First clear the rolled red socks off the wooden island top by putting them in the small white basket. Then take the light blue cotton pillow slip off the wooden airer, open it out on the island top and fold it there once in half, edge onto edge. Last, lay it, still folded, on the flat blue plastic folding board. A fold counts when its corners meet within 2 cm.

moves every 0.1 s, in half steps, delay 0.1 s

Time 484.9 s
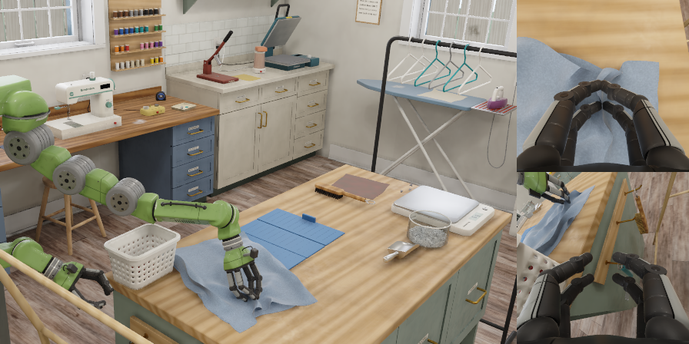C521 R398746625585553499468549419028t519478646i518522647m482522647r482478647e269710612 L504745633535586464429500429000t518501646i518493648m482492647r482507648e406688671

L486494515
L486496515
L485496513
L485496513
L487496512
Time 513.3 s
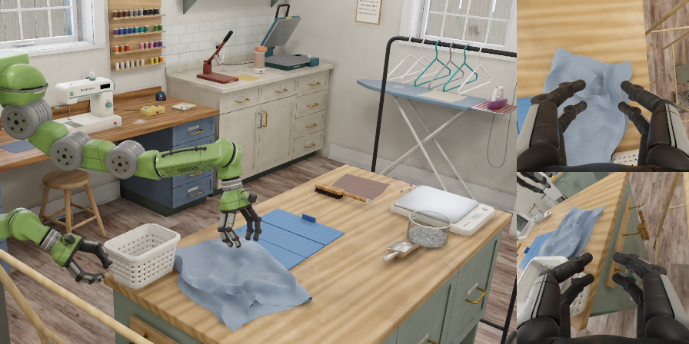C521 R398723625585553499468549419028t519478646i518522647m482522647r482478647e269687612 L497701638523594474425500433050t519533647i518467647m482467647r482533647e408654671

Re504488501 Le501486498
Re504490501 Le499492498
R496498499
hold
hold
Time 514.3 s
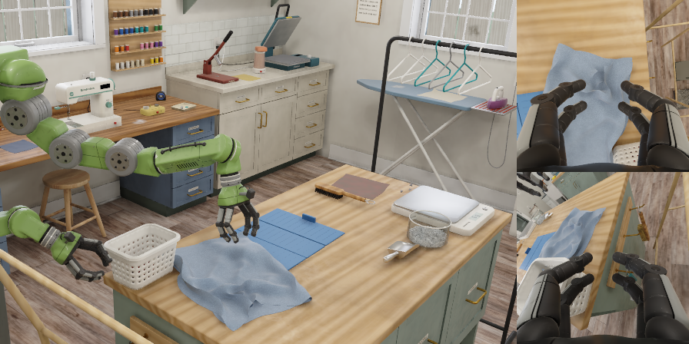C521 R398721625585553499468549419028t519478646i518522647m482522647r482478647e269685612 L494700645520595476424499435050t519533647i518467647m482467647r482533647e405657675

L443500604510506512500
L441500611510508512500
L441502611510508514500
L439500612510508514500e480510545
L439502610510506514500e481510543
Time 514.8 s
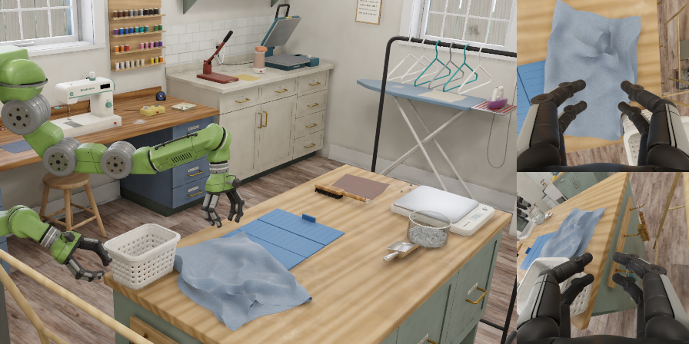C521 R398721625585553499468549419028t519478646i518522647m482522647r482478647e269685612 L480701673511598482421498439050t519533647i518467647m482467647r482533647e398662686

L439506605510506514500
L441512599510506514500
L441524584508508512500
L444532571507508510500
L444542558507508508500
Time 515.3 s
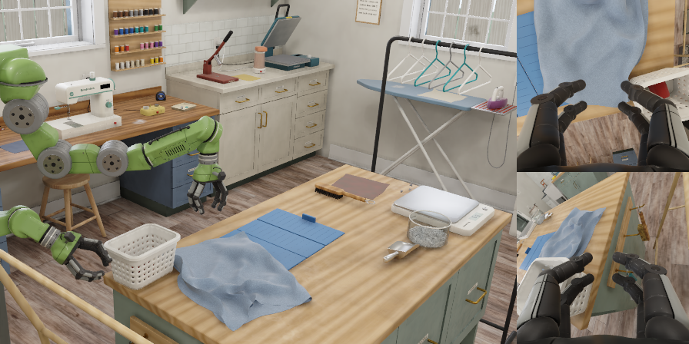C521 R398721625585553499468549419028t519478646i518522647m482522647r482478647e269684612 L465705698500599489417494444050t519533647i518467647m482467647r482533647e391665695

L446548549506506507500
L447552545504506507500
L448550544504506507500
L454544541504506505500
L460536535504504505500
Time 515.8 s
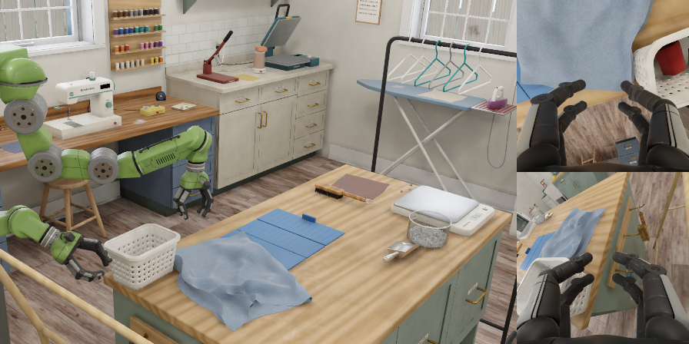C521 R398721625585553499468549419028t519478646i518522647m482522647r482478647e269684612 L452718710495600494415492448050t519533647i518467647m482467647r482533647e382675699

L471526523503504503500
L481514514
L489506505
Le498472501
L498498499e500472500
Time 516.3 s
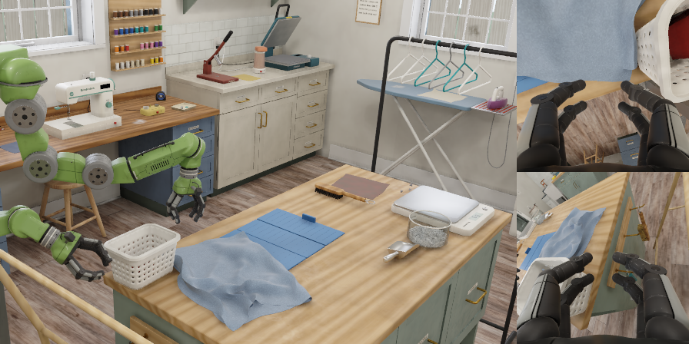C521 R398721625585553499468549419028t519478646i518522647m482522647r482478647e269684612 L447723715493600495414491450050t519533647i518467647m482467647r482533647e379678699

Le500470500
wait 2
L507502504498492494500t500497500i500503500m500503500r500497500
L519504509497482488500t500495500i500505500m500505500r500495500e500506506
L527506513495474483500t500495500i500505500r500495500e495508510
L529508514496470478500t500495500i500506500m500505500r500495500
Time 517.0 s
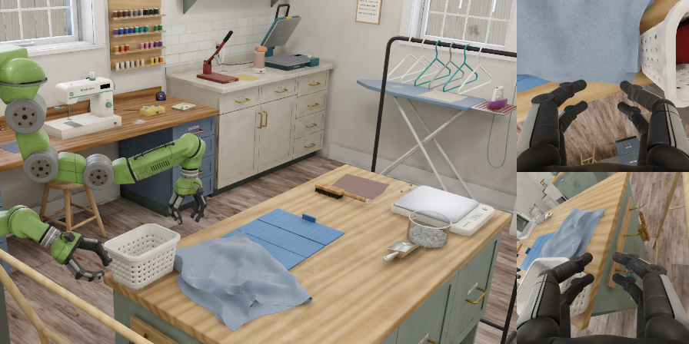C521 R398721625585553499468549419028t519478646i518522647m482522647r482478647e269684612 L451724716498600494418495443044t519530647i518470647m482470647r482530647e379678701

L532510516495468476500t500495500i500506500m500505500r500495500
L534508515495468474500t500495500i500506500m500505500r500495500
L534508515495468474500t500495500i500506500m500505500r500495500
L531508514495468476500t500495500i500506500m500505500r500495500
L533508513495468476500t500495500i500506500m500505500r500495500
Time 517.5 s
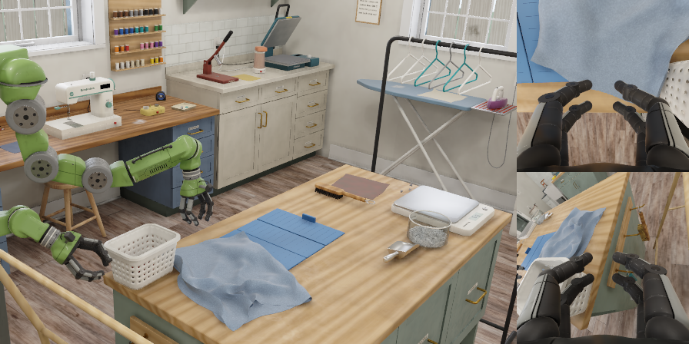C521 R398721625585553499468549419028t519478646i518522647m482522647r482478647e269685612 L460727720520598491437506423028t519522647i518478647m482477647r482523647e376684702

L533510513495468476500t500495500i500506500m500505500r500495500
L533510513495468476500t500495500i500506500m500505500r500495500
L533510513495468476500t500495500i500506500m500505500r500495500
L533510513495468474500t500495500i500506500m500505500r500495500
L533510513495468474500t500495500i500506500m500505500r500495500
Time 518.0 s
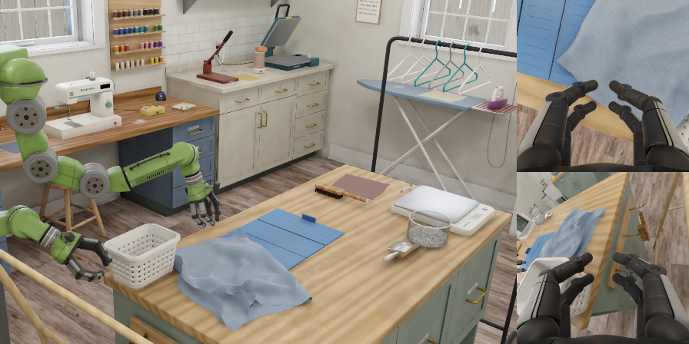C521 R398721625585553499468549419028t519478646i518522647m482522647r482478647e269685612 L471730724540591495463511408012t519515647i518487647m482484647r482516647e374688702

L533512513495468476500t500495500i500506500m500505500r500495500
L535510513495468476500t500495500i500506500m500505500r500495500
L533508513495468476500t500495500i500505500m500505500r500494500
L530512510496472478500t500495500m500505500r500494500
L525522507497480484500m500505500r500494500
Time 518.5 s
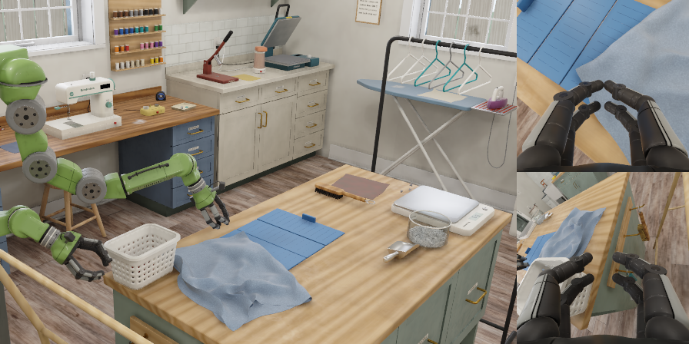C521 R398721625585553499468549419028t519478646i518522647m482522647r482478647e269685612 L481732728557582504493511401000t519508647i518494648m482491647r482509647e372692700

L521532506499490490500t500495498i500508496m500506497r500494497
L518538505t500495498i500508496m500506497r500494497
L516538504
L509534503t500495498
L504526501
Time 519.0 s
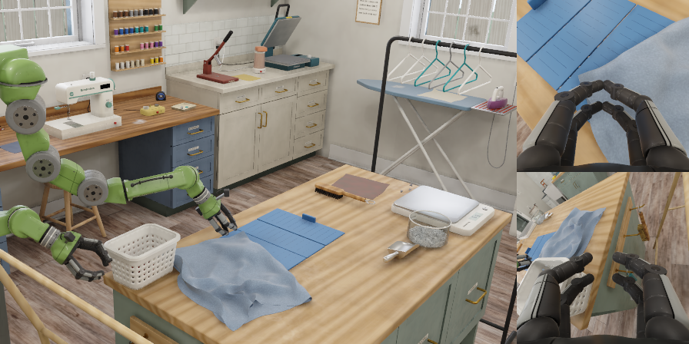C521 R398721625585553499468549419028t519478646i518522647m482522647r482478647e269685612 L487742729561578508499510401000t519506647i518494647m482493646r482506646e374693701

L498520501
L498516499t500496498i500507497
L496516499
L498510499i500506497
L498504501i500509497
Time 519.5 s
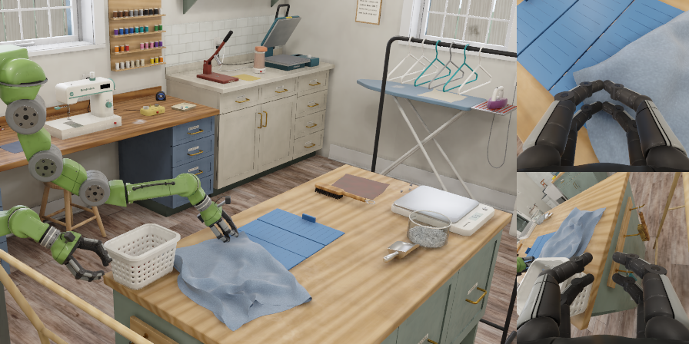C521 R398721625585553499468549419028t519478646i518522647m482522647r482478647e269685612 L487747729562578508500510401000t519506647i518494647m482493646r482506646e375693701

Lt500484492i500525487m500521489r500479489
Lt500473483i500540472m500536475r500465475
Lt500467476i500546461m500543465r500458465
hold
L501500502m500542466r500459466
L507500510
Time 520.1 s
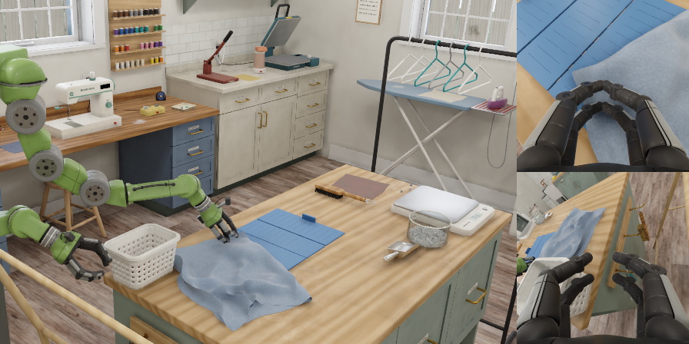C521 R398721625585553499468549419028t519478646i518522647m482522647r482478647e269685612 L487747730562578508500510401000t519504646i518496647m482495645r482504645e375693701

L514498519t500468478
L520500525
L524500531
L524498531
L521498529
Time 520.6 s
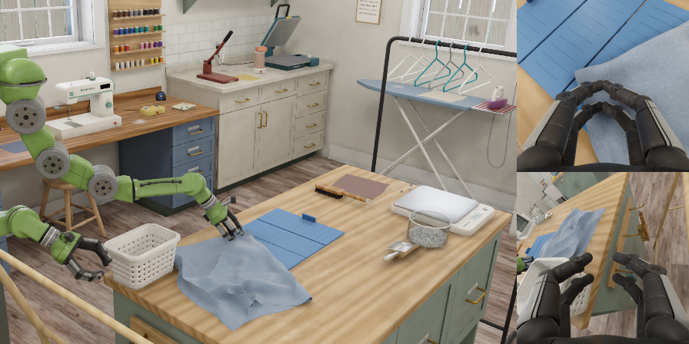C521 R398721625585553499468549419028t519478646i518522647m482522647r482478647e269685612 L493747736562578508500510400000t519504646i518496647m482495645r482504645e382688705

L521500529
L523500529
L523498529
L521500527
L517500524
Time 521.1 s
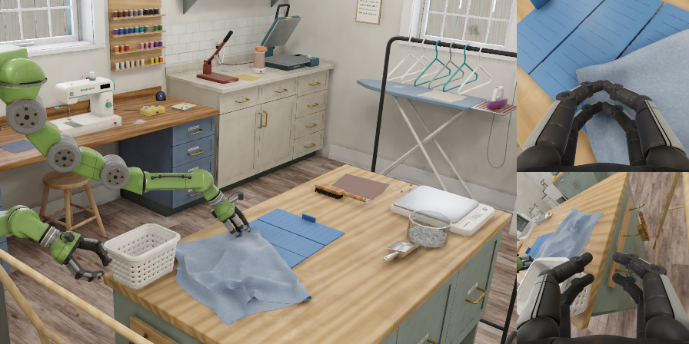C521 R398721625585553499468549419028t519478646i518522647m482522647r482478647e269685612 L499748743562578508500510400000t519504646i518496647m482495645r482504645e391680711

L511498516
hold
hold
hold
L498500501
L498498501t499469478i500545462m500541467r500459467
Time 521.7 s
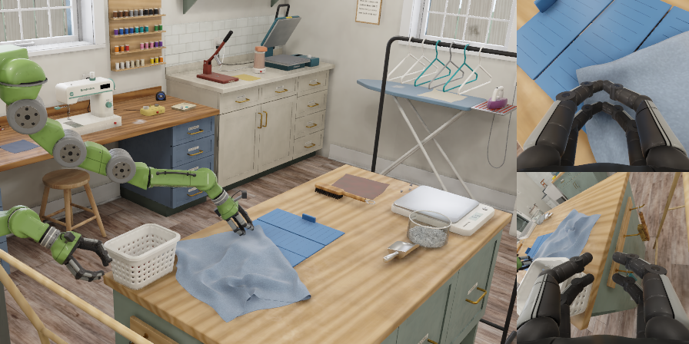C521 R398721625585553499468549419028t519478646i518522647m482522647r482478647e269685612 L501748745562578508500510401000t519504646i518496647m482495645r482504645e394677712

L498492501t499482488i500530478m500527481r500473481
L498482499t500510499i500496496m500495498r500506498
L495468497500500500500t500530501i500470500m500470501r500531501
L488456495501502502500i500466501m500468502r500533502
L471454488500510508500t500524501m500472502
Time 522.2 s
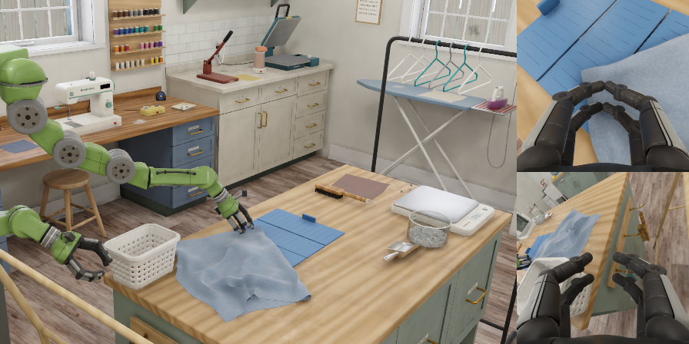C521 R398721625585553499468549419028t519478646i518522647m482522647r482478647e269685612 L501744745561579508499510401022t519522646i518484646m482482646r482518646e391678712

L454458478499518517500
L439462470499524523500
L432464468499528525500
L428466467499530525500
L428468467498530528500e487496498
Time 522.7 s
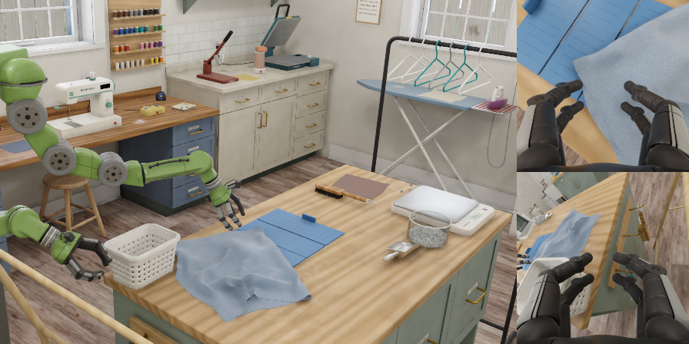C521 R398721625585553499468549419028t519478646i518522647m482522647r482478647e269685612 L487734738548587498480509402060t519538646i518463647m482462646r482538647e385680710

L432470466500530527500e495494497
L435474469502532529500
L440480474506532527500
L443488477507530525500
L448490478507530525500
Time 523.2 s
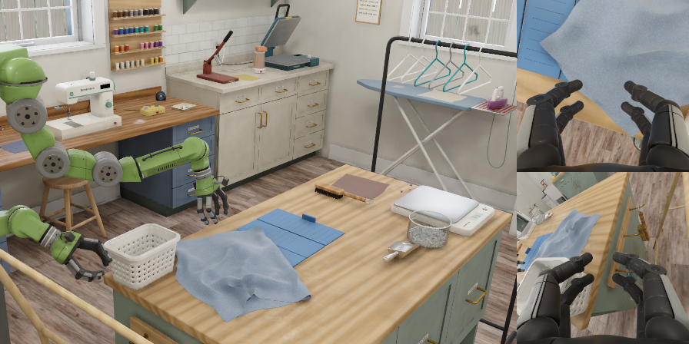C521 R398721625585553499468549419028t519478646i518522647m482522647r482478647e269684612 L470729731526596491453504412060t519538646i518462647m482462646r482538647e383679708

L446490478509532524500
L448490478509532524500
L448492478509530524500
L448490480509530524500
L451490481509530522500
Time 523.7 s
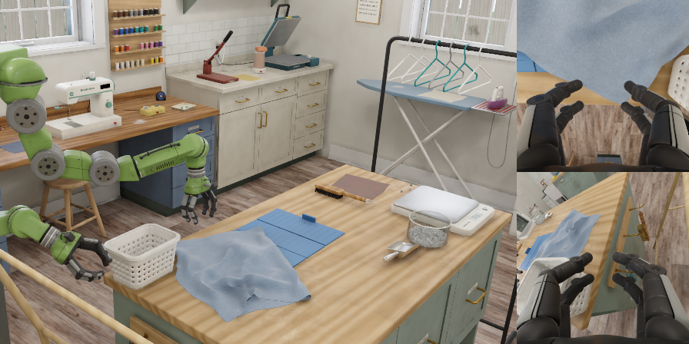C521 R398721625585553499468549419028t519478646i518522647m482522647r482478647e269684612 L457727726505600496431500427060t519538646i518462647m482462646r482538647e382677704

L460492485508524519500
L472496490506516513500
L486496494502508508500
hold
hold
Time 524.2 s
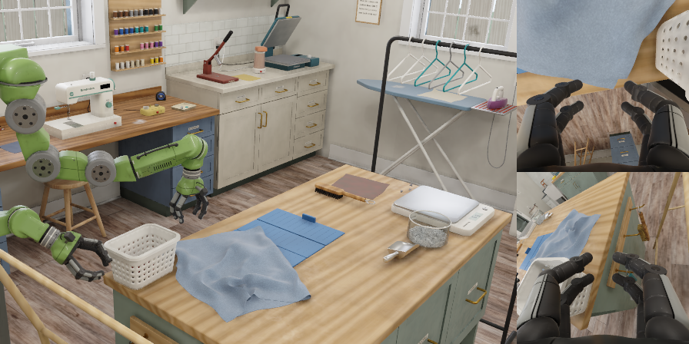C521 R398721625585553499468549419028t519478646i518522647m482522647r482478647e269684612 L449725723493600501421495439060t519538646i518462647m482462646r482538647e381676702

hold
hold
L493512496510504497500t500503500i500497500m500497500r500503500
L491530490517510493500t500508500i500491500m500492500r500509500
L490544486524514491500t500513500i500486500m500486500r500514500
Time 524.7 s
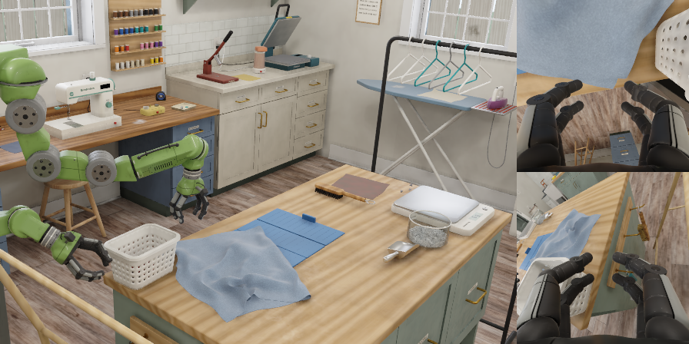C521 R398721625585553499468549419028t519478646i518522647m482522647r482478647e269684612 L449728723494600505420498440062t519539646i518461647m482461646r482539647e379679699

L490548486528516490500t500517500i500483500m500483500r500517500
L488550487528516490500i500487500m500487500r500513500
L490546488524516491500
L494536493515510495500
L495526497
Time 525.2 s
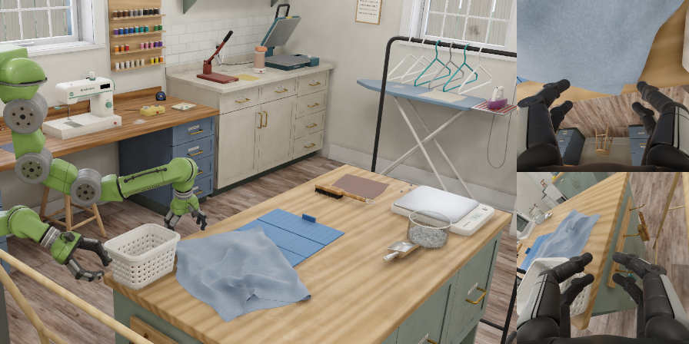C521 R398721625585553499468549419028t519478646i518522647m482522647r482478647e269684612 L448740720504596527413516453099t519558646i518443647m482443647r482557647e369691693

L498522501
L498522501
L498518501
L496518499
L496516499
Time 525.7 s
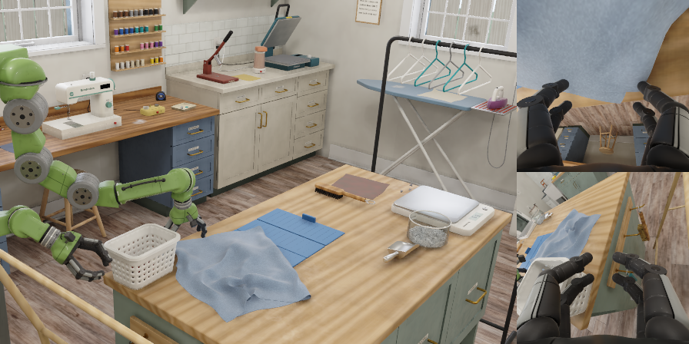C521 R398721625585553499468549419028t519478646i518522647m482522647r482478647e269684612 L448746721504596528413517454099t519558646i518443647m482443647r482558647e369693692

L496514499
Le500508500
hold
hold
hold
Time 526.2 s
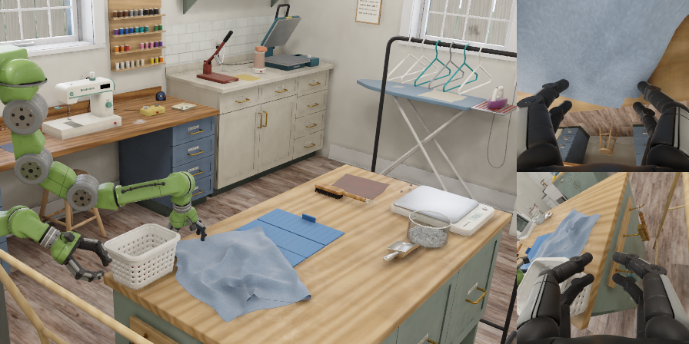C521 R398721625585553499468549419028t519478646i518522647m482522647r482478647e269685612 L447748720504596527413517454099t518558646i518443647m482443647r482558647e369694692

Re502492499 L495500506e496490501
L493500512e494492502
L490500515
L490500515
L491500517
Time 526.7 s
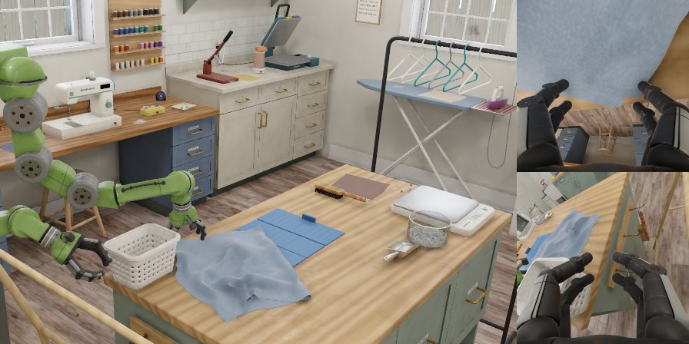C521 R398721625585553499468549419028t519478646i518522647m482522647r482478647e269684612 L447748723504596527413516454100t519558646i518443647m482443647r482558647e368693693

L492500517
L491500517
L491500517
L491500517
L491500517t499500501
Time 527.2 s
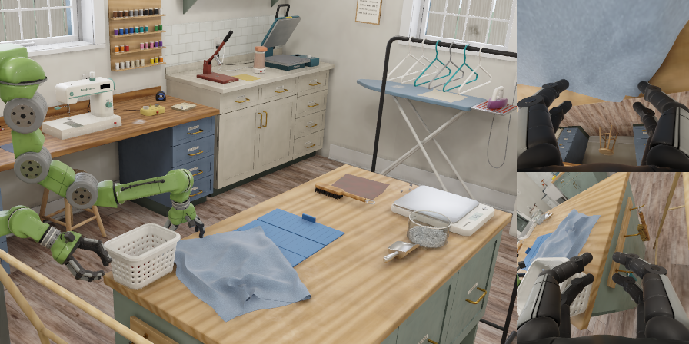C521 R398721625585553499468549419028t519478646i518522647m482522647r482478647e269684612 L445748727504596527413516454100t519558646i518443647m482443647r482558647e367693695

L490500515
L491502513
L492502509t500499500
hold
hold
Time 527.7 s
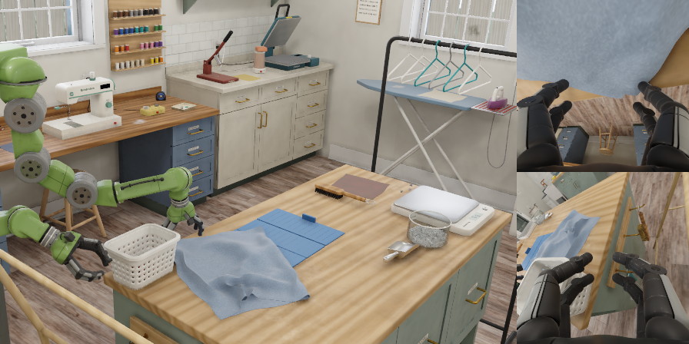C521 R398721625585553499468549419028t519478646i518522647m482522647r482478647e269684612 L444748730504596527413516453100t518558647i518443647m482443647r482558647e367693696

hold
L502502506
L505500509
L508500512
L510500512
L510500512t500498501
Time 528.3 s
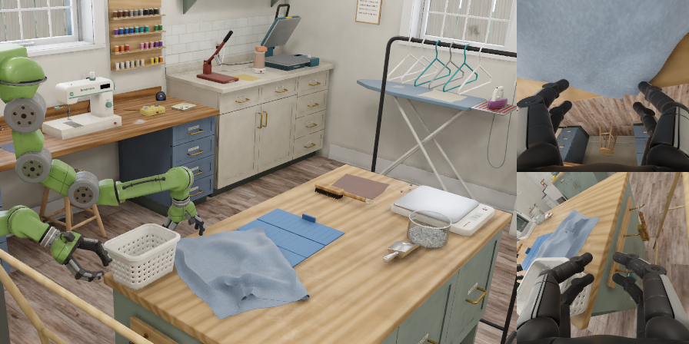C521 R398721625585553499468549419028t519478646i518522647m482522647r482478647e269684612 L446748732503596527413516454101t518559646i518443647m482443647r482558647e369692697

L510500512
L510500512t500497501
L507500510
L504500507
Lt500497500
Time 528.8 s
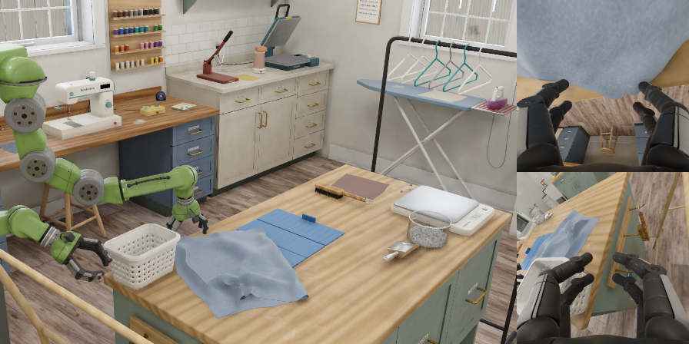C521 R398721625585553499468549419028t519478646i518522647m482522647r482478647e269684612 L449748735503596527413516454101t518559647i518443647m482443647r482558647e372691698

Lt500496500
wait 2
Lt501498500
hold
L498494499t500494500i500505500m500506500r500496500
L498484499t500489500i500511500m500511500r500490500
L501474502500504500500t500489500i500511500m500512500r500490500
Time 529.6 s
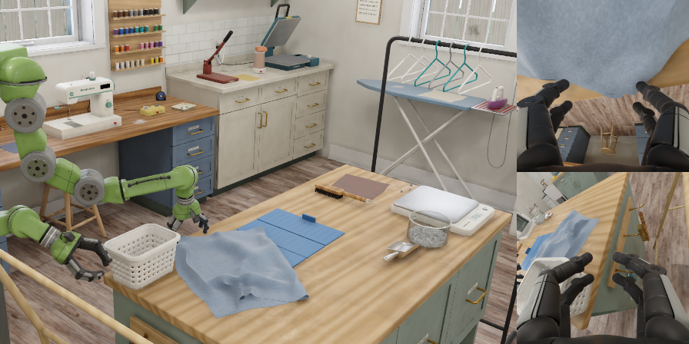C521 R398721625585553499468549419028t519478646i518522647m482522647r482478647e269684612 L449747735504596527413517454089t519552647i518447647m482447647r482554647e372691698

L506470505499510502500i500511500m500512500r500489500
L512474511495518506500t500496500i500512500m500512500r500489500
L516480518493526510500t500497500i500512500m500512500r500489500
L521484521491532513500t500495500i500510500m500505500r500489500
L523486520491536513500t500493500i500505500m500505500r500495500
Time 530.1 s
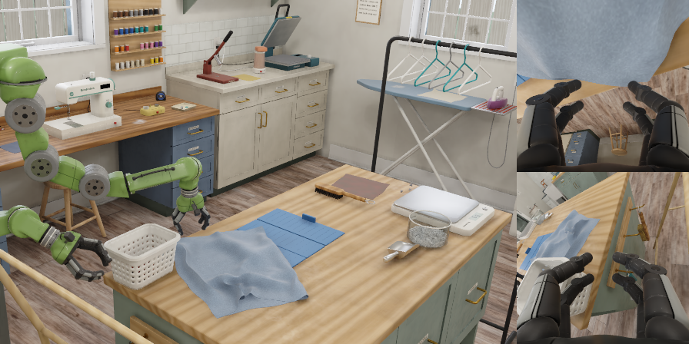C521 R398721625585553499468549419028t519478646i518522647m482522647r482478647e269684612 L452742738502597523405509470063t519543647i518464647m482464647r482538647e378686701

L523488520491534511500t500490500i500503500m500503500r500495500
L520488517493530510500t500492499i500513497m500515497r500487497
L512490511496522507500t500499500i500501500m500502500r500498500
L504492505t500496499i500504499m500504499r500495499
Lt500500501i500495501m500494501r500505501
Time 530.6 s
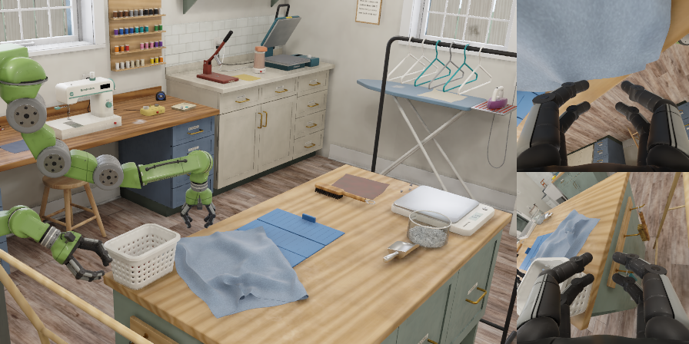C521 R398721625585553499468549419028t519478646i518522647m482522647r482478647e269684612 L457740741498598517400499492048t519534646i518470646m482471646r482530646e385680705

hold
hold
L494510502501504498500
L492522502503510495500
L490528503505512494500
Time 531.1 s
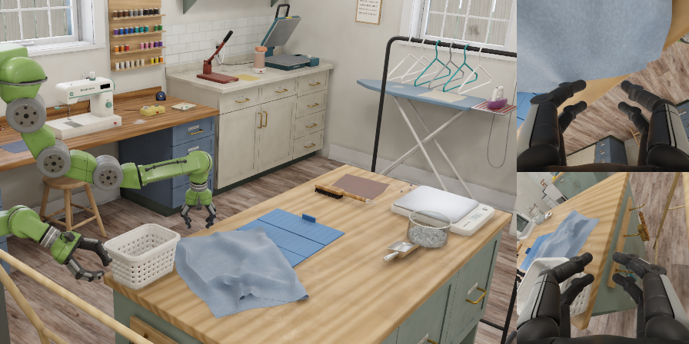C521 R398721625585553499468549419028t519478646i518522647m482522647r482478647e269684612 L457742742500598518400501495050t519533647i518468646m482467646r482533647e383682705

L492526502505512494500
L494524500
L496520499
L498514499502500499500
L498510499
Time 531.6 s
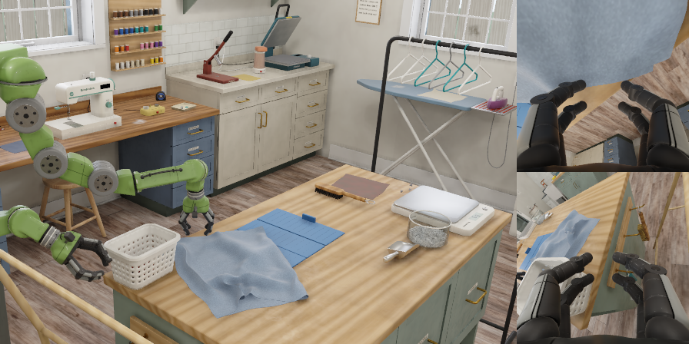C521 R398721625585553499468549419028t519478646i518522647m482522647r482478647e269684612 L456748742503598521400503500050t519533647i518468646m482467646r482533647e381686704

L498506499
hold
L496498501
hold
Li500498500m500499500r500501500
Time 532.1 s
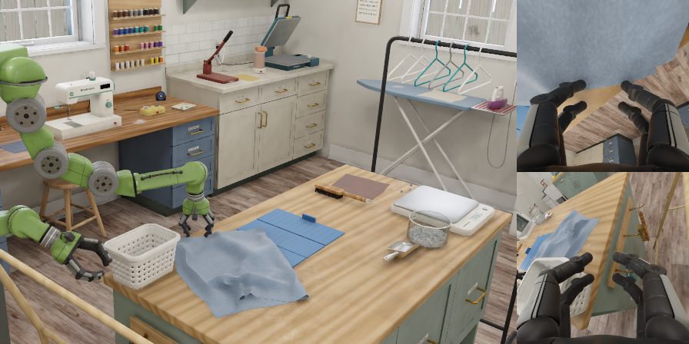C521 R398721625585553499468549419028t519478646i518522647m482522647r482478647e269684612 L456749742503598521400503500050t519533647i518468646m482467646r482533647e381686704

L498504499
L498510499
hold
L498504499t500501500
L498504499
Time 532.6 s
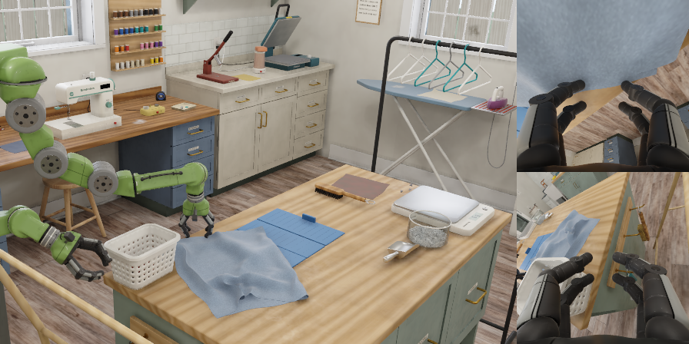C521 R398721625585553499468549419028t519478646i518522647m482522647r482478647e269684612 L456750742503598521400503500051t519534647i518466646m482466646r482534647e381686704

hold
Lt500503500i500497501m500497501r500503500
L500504500501498502500t500510500i500490501m500492501r500508500
L500504500501494502500t500516499i500484500m500488500r500512500
L502504501500492500500t500516499i500482500
L502504501500492500500t500509499i500482500
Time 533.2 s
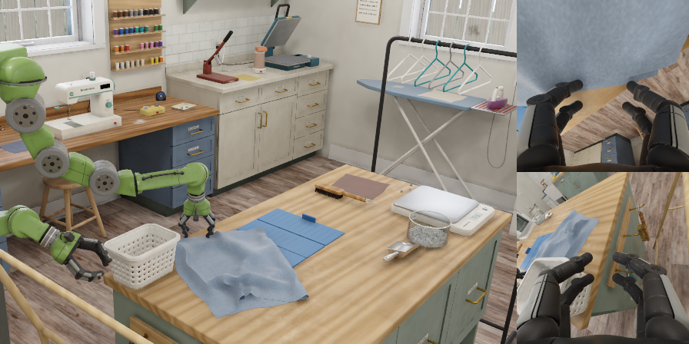C521 R398721625585553499468549419028t519478646i518522647m482522647r482478647e269684612 L457750742502598521400503497074t519548646i518458646m482456647r482543647e382685704

L503502503501492502500t500499500i500486500
L503502503499494502500t500496501
L505502503499494502500i500497500m500502500r500498500
L504502501501494502500t500495501i500510501m500508500r500492500
L502504501501494502500t500492500i500517500m500514499r500487499
